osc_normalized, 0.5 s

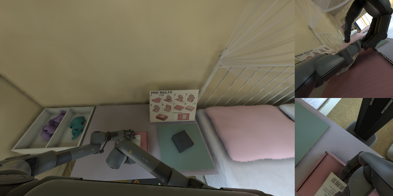R 308 101 881, 79 -6 -61, -61 -22 -76, 29, tips 15 14 124, 25 60 124, 6 60 124, -14 62 121. L 388 170 820, 10 -47 -88, -29 83 -48, 20, tips 101 -69 63, 29 -103 124, 6 -108 123, -18 -107 121. Base. Head 3 48. Camera 128 4 1597, 67 4 -74, 5 -100 0

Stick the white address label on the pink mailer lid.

[-0.041, -0.016, 0.009, 0.000, 0.000, 0.000, 0.36, 0.001, -0.009, 0.000, 0.000, -0.003, 0.006, 0.000, 0.000, 0.000, 0.000, 0.000, 0.000, 0.000, 0.000, 0.000, 0.000, 0.000, 0.000, 0.59, 0.000, 0.000, 0.000, 0.003, -0.034, -0.010, 0.000, 0.008, 0.012, 0.000, 0.000, 0.000, 0.000, 0.000, 0.000, 0.000, 0.000]
